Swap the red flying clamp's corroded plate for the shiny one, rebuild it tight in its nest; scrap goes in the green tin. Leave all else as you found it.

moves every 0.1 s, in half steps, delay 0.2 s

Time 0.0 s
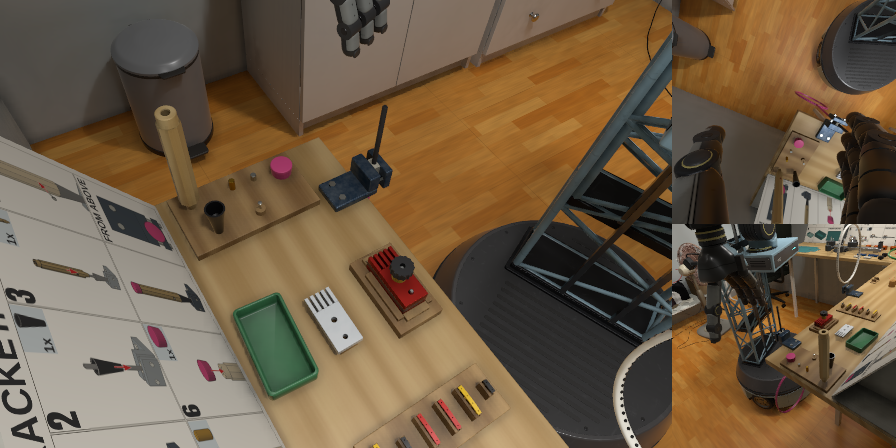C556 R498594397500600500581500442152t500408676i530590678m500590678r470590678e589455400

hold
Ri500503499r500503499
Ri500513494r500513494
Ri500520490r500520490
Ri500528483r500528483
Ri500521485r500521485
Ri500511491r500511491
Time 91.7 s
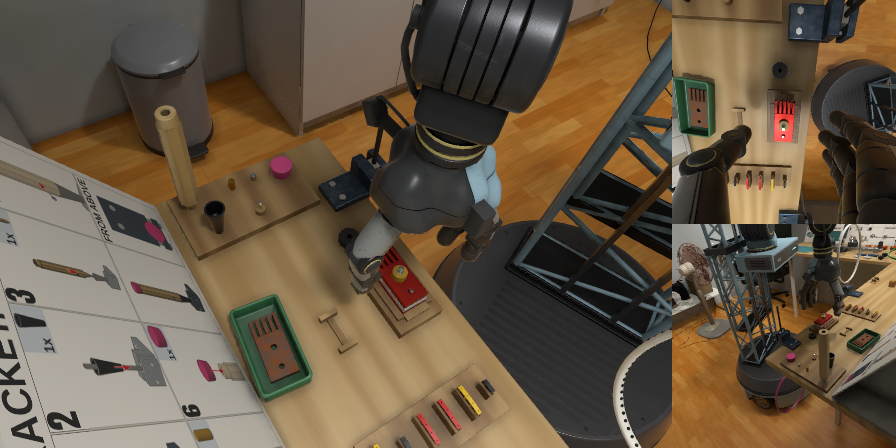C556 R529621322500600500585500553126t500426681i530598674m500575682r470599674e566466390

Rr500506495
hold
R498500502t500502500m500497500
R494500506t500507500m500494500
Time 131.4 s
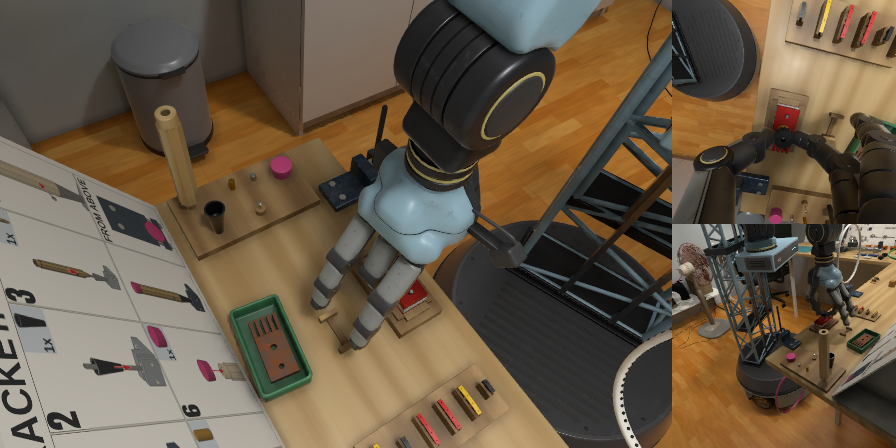C556 R528627321500600501424501435019t500477675i530595677m500519677r470596676e574455348

R500500500500582502500
R500500500500588500500
R500500500500590500500
R500500500500590500500
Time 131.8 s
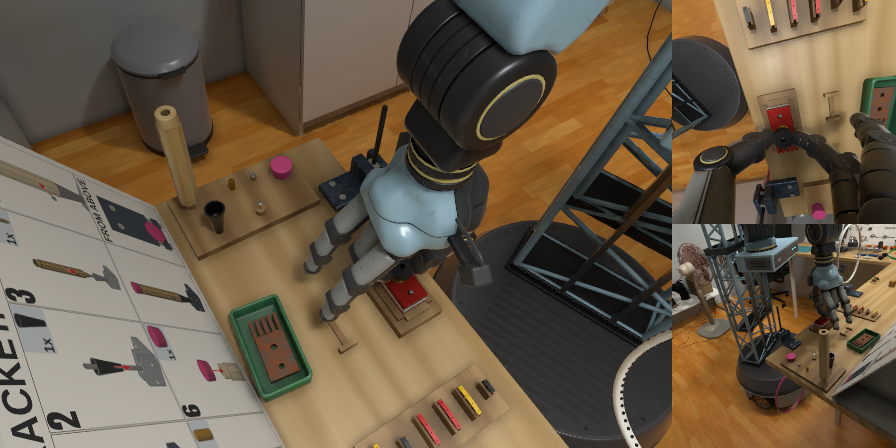C556 R528627321500600500401500487019t500477675i530595677m500519677r470596676e576455341

R500500500500588500500
R500500500500588500500
R502500500500588500500
R502500500500588502500
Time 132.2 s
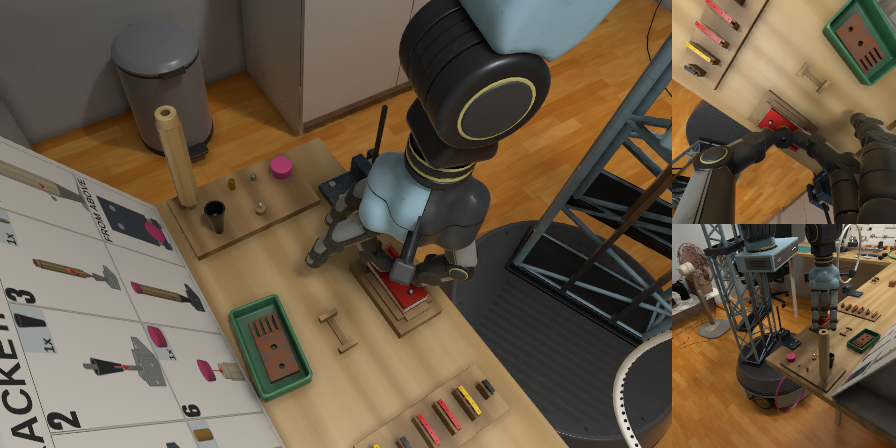C556 R528627321500600500415500553019t500477675i530595677m500519677r470596676e579455333

R502500500502588502500
R502500500502582500500
R500500500500576500500
R500500500500572500500
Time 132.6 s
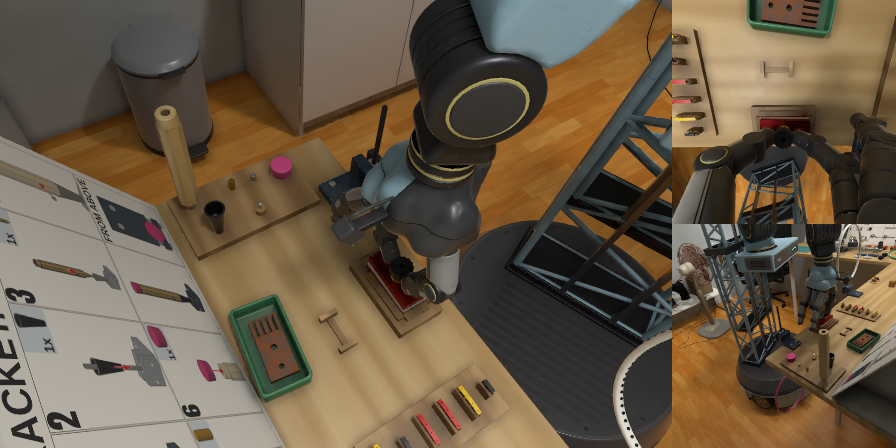C556 R528627322500600500459500591019t500477675i530595677m500519677r470596676e581455327

R500500500500572500500
R500500500500572500500
R500500500500570500500e509506476
R500500500500554502500
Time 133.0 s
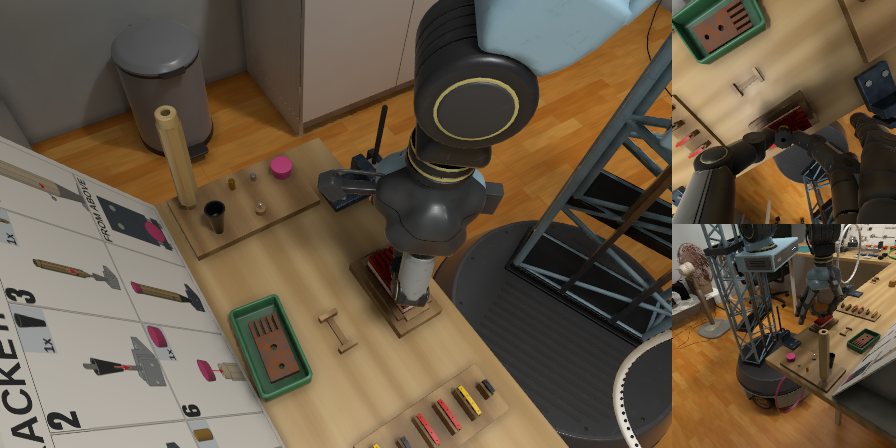C556 R529627322500600500522500598019t500477675i530595677m500520677r470596676e584456318

R500500500500534502500
R500500500500522500500
R500500500500516500500
R500500500500508500500
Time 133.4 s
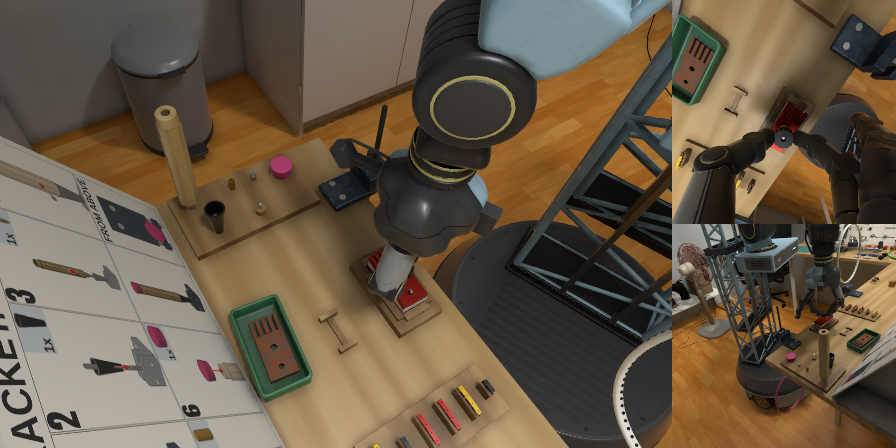C556 R529627322500600500554500584020t500477675i530595677m500520677r470596676e585457314

hold
hold
hold
hold
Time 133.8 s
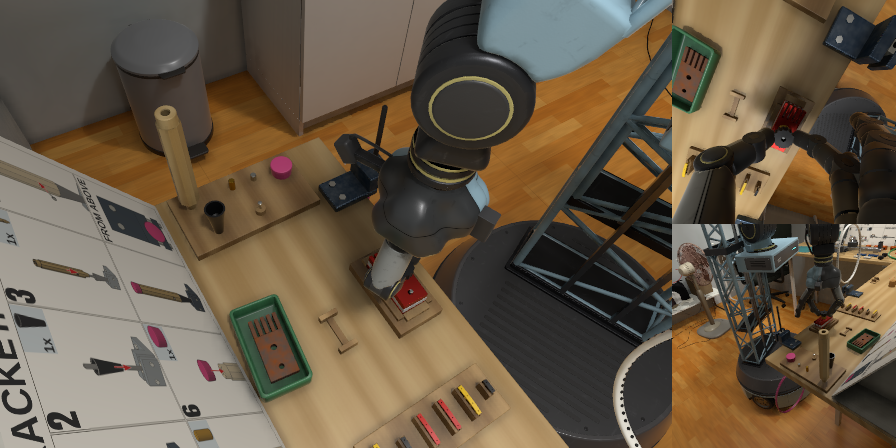C556 R529627322500600500559500581020t500477675i530595677m500520677r470596676e585457314

R500500500500502500500
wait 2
R498500500500498500500t500508497m500488496
R498500500500496500500t500499500m500499500
R500500500500496500500m500501500
R500498500t500499500
